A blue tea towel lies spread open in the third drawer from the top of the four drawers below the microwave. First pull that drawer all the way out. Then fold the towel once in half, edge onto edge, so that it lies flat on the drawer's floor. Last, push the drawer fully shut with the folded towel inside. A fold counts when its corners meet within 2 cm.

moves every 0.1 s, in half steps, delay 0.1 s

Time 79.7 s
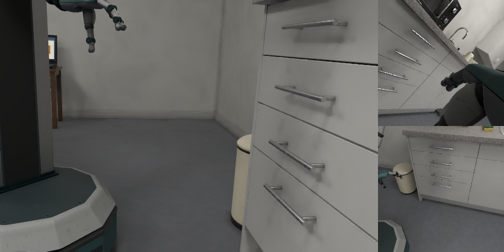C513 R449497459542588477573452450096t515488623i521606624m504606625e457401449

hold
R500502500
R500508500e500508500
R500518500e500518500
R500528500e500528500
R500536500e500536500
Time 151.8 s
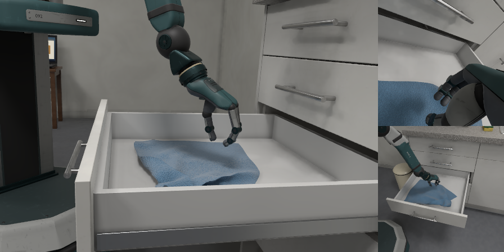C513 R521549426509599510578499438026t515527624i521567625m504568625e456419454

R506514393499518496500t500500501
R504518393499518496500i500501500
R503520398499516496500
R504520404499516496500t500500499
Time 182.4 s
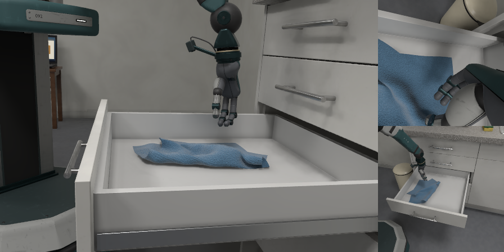C513 R523542451478582448554555563028t515525624i521568626m504569626e463418473

R527508503503538486500
R527508503504538488500
R527508503506538487500
R527508503506536487500
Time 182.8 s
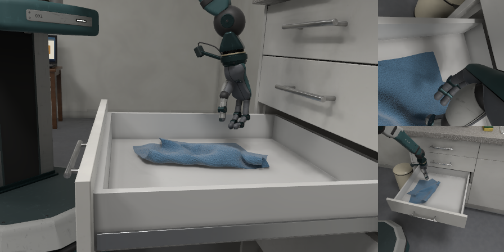C513 R528544452472586457574548547028t515525624i521568626m504569626e464420473

R526508501506536487500
R526508501508536486500
R524508501508538486500
R525508503509538486500
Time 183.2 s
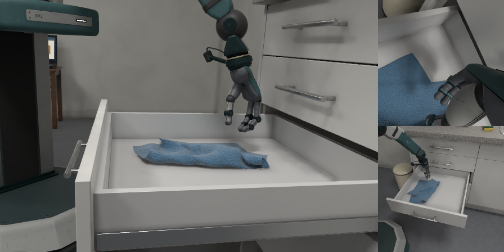C513 R533545452470590470588538528028t515525624i521568626m504569626e465423473

R525510503509536486500
R524510501510536487500
R524510501510536487500
R526512501511536485500
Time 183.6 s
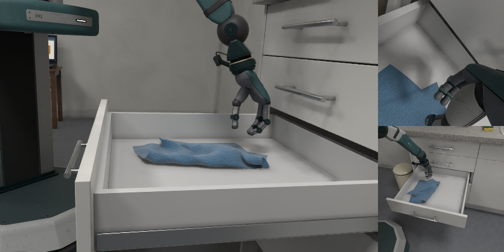C513 R539548453472595484596529506028t515525624i521568626m504569626e466426472

R529520504511534485500
R530526506511532485500
R528528506510524487500
R521522505507518491500
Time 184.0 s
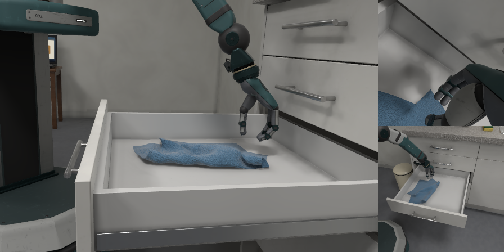C513 R545552455480598497597520486028t515525624i521568626m504569626e467432472

R511514502
R504504500501504497500
hold
hold
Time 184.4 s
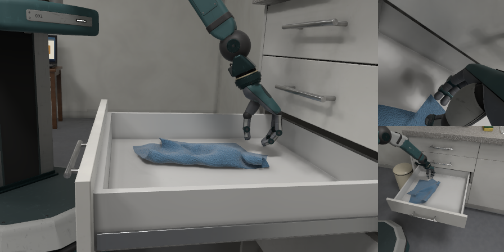C513 R546554455482598499597518482028t515525624i521568626m504569626e468434472

R498512501
R497522499
R497528499
R499524498
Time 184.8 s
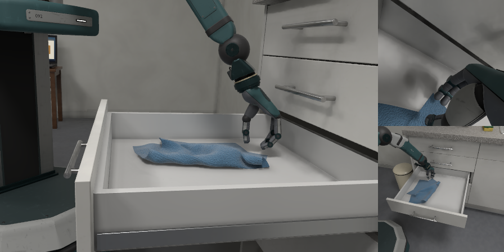C513 R546558455482598499597518482028t515525624i521568626m504569626e468436472

R499520498
R499514498
R497512499
R498512501
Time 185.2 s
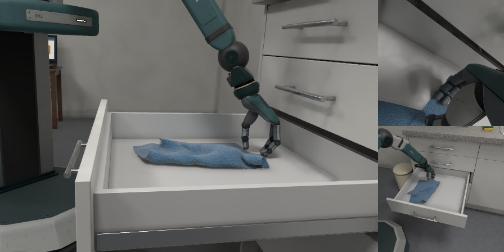C513 R546561455482598499597518482028t515525624i521568626m504569626e469439472

hold
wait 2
Ri501502500
R498504511500496500500
R496504523498494501500
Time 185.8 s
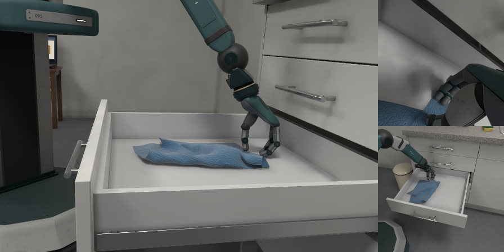C513 R546562455482598499597517483028t515525624i521567625m504568625e469440472

R496504534498492501500
R495504536499490503500i500502501
R496504538499490503500
R493504537499490503500i500503501
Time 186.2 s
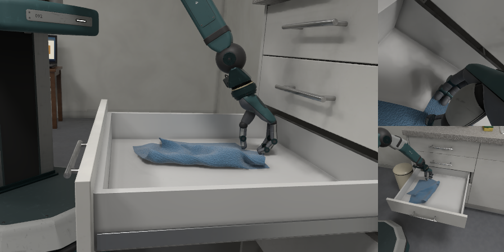C513 R545562462482598497598517489028t515525624i521567625m504568625e469438475

R491506538498490501500
R491506538498488501500
R491504538497488503500
R491506533499490503500i501504501
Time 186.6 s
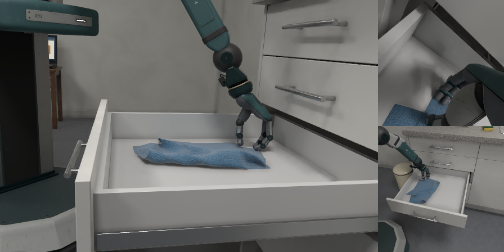C513 R544562469482598494598517496028t515525624i521567625m504568625e470436479

R493506522499494503500
hold
hold
hold
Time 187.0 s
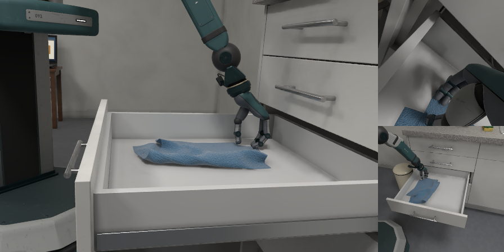C513 R544562471482598493598518498028t515525624i521568625m504568625e470436480

Ri501504501
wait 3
R494506511500496500500i500505501
R492506523498494501500
R490506530499492503500
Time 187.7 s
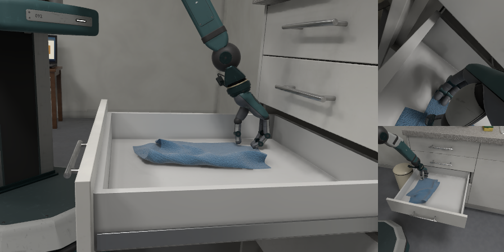C513 R543562472483598492599517500028t515525624i521568625m504568625e470435481

R488506530499492503500i501504501
R486506531499492503500
R484506532499492503500
R484508530499492503500i501503501
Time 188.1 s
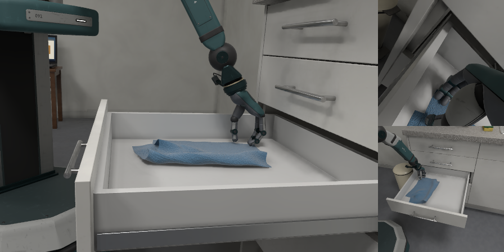C513 R541561478483598490598517505029t515525624i521569626m504568625e470433484

R486508525499494503500i501502501
R489508517499496503500
hold
Ri501502500
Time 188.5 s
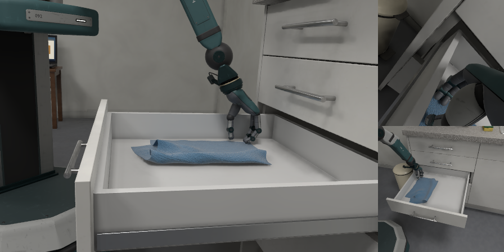C513 R540561482484598489598517508028t515525624i521569626m504568625e470432486

hold
R496504501
R494490496501500502500
R491470488500504500500
R476454471503510497500i499500500
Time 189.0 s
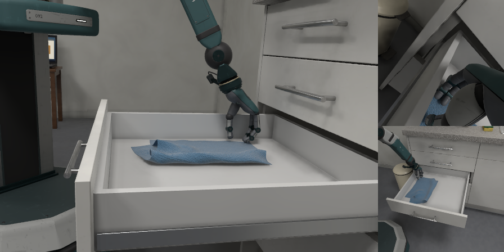C513 R539559481483598489598518507029t515525624i522571626m504568625e469430485

R456448453504518494500i499498500
R439452436504524494500
R430462431506526493500
R422478427504528494500
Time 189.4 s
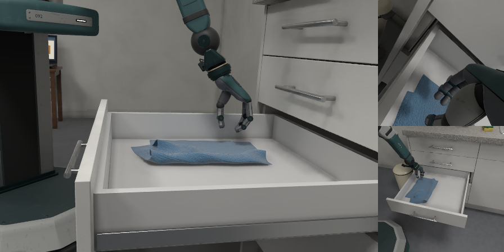C513 R528550470487599494599513493028t515525624i521569626m504568625e464416479

R419488424504530494500
R417494425505530496500
R417498425505530496500
R417498425505532496500
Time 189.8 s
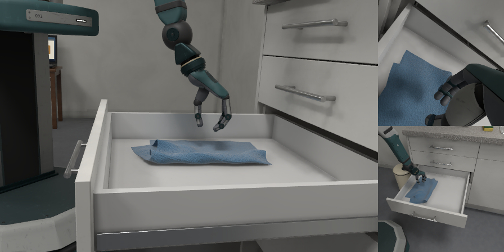C513 R511548456490600500596509472028t515525624i521569626m504568625e459410470

R417498423505532496500
R417498423505532496500
R415500424505534496500
R418498427504534494500
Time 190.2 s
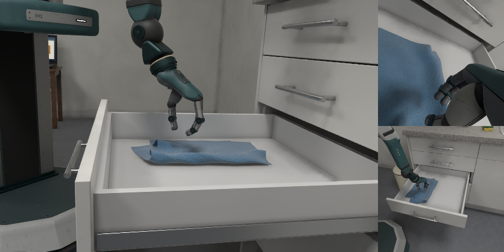C513 R495547441495600506587508451028t515525624i521569626m504568625e452407459

R424498431502532495500
R437498443500526496500
R451500457501520497500
R471500475
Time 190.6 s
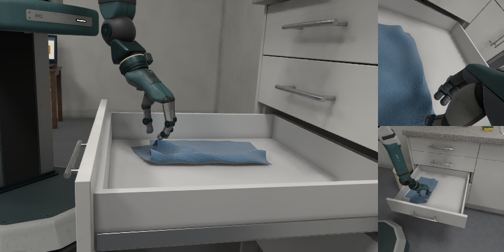C513 R482547431500600508576505435028t515525624i521569626m504568625e446406450

hold
hold
R499500498500500500500
R501500502t500494500i500506500m500506500
R503504518502504495500t500490500i500510500m500510500
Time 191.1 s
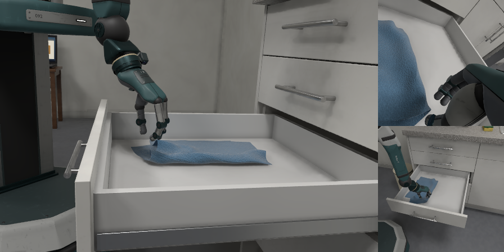C513 R481547429500600508575506434030t515524624i521570626m504570626e446406449

R505508541506510487500
R508512565512514480500
R512516581515516477500
R515518589518516474500
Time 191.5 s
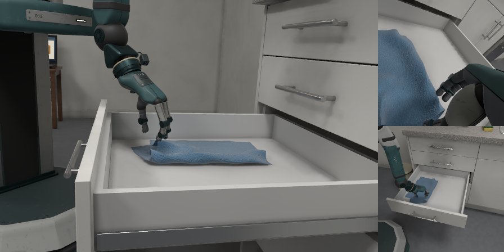C513 R483549441512598514569502428048t515516624i521578626m504578626e451409453

R514520587518514474500
R512528568515510479500
R508538548512506487500
R506538526
